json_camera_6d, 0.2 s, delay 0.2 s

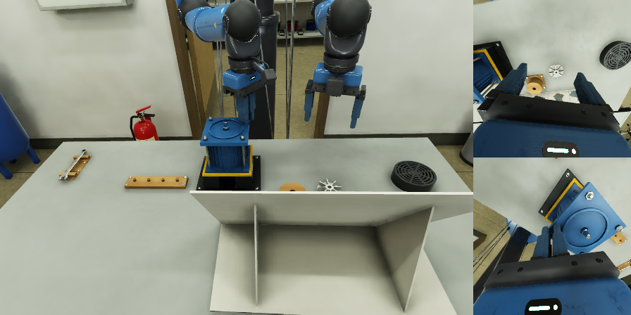R 24 -105 703, 6 77 63, -71 47 -52, 10. L 223 -95 662, 6 78 63, 92 20 -33, 94. Camera 525, -6 -78 -63
{"right": {"position": [0.024, -0.105, 0.703], "rotation": [0.699, 0.419, -0.580, -0.712, 0.475, -0.517], "gripper": 0.010}, "left": {"position": [0.223, -0.095, 0.662], "rotation": [0.380, -0.599, 0.705, 0.923, 0.195, -0.332], "gripper": 0.094}}

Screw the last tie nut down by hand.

{"right": {"position": [0.025, -0.104, 0.701], "rotation": [0.574, 0.484, -0.660, -0.816, 0.403, -0.415], "gripper": 0.009}, "left": {"position": [0.223, -0.094, 0.661], "rotation": [0.380, -0.600, 0.704, 0.923, 0.196, -0.331], "gripper": 0.094}}
